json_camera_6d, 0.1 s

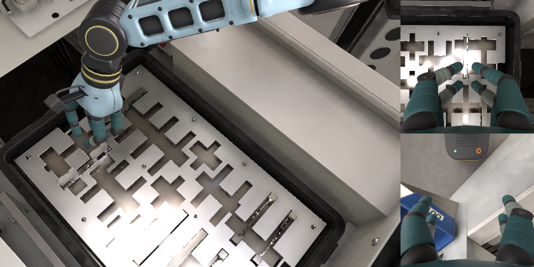R 99 -455 762, -4 42 90, 3 91 -42, 112, tips 19 -66 131, 19 66 131, -19 66 131, -19 -66 131. L -203 -2 611, -33 66 67, -72 -64 26, 13, tips 19 15 130, 19 -15 130, -19 -15 130, -19 15 130. Camera 713, 4 -43 -90
{"right": {"position": [0.099, -0.455, 0.762], "rotation": [0.999, -0.005, 0.049, 0.026, 0.905, -0.424], "gripper": 0.112, "thumb": [0.019, -0.066, 0.131], "index": [0.019, 0.066, 0.131], "middle": [-0.019, 0.066, 0.131], "ring": [-0.019, -0.066, 0.131]}, "left": {"position": [-0.203, -0.002, 0.611], "rotation": [-0.604, 0.400, -0.689, -0.723, -0.638, 0.264], "gripper": 0.013, "thumb": [0.019, 0.015, 0.130], "index": [0.019, -0.015, 0.130], "middle": [-0.019, -0.015, 0.130], "ring": [-0.019, 0.015, 0.130]}}

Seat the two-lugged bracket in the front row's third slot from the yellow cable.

{"right": {"position": [0.098, -0.455, 0.762], "rotation": [0.999, -0.005, 0.050, 0.026, 0.905, -0.425], "gripper": 0.112, "thumb": [0.019, -0.066, 0.131], "index": [0.019, 0.066, 0.131], "middle": [-0.019, 0.066, 0.131], "ring": [-0.019, -0.066, 0.131]}, "left": {"position": [-0.204, -0.001, 0.612], "rotation": [-0.604, 0.400, -0.689, -0.723, -0.638, 0.264], "gripper": 0.017, "thumb": [0.019, 0.016, 0.130], "index": [0.019, -0.017, 0.130], "middle": [-0.019, -0.017, 0.130], "ring": [-0.019, 0.017, 0.130]}}
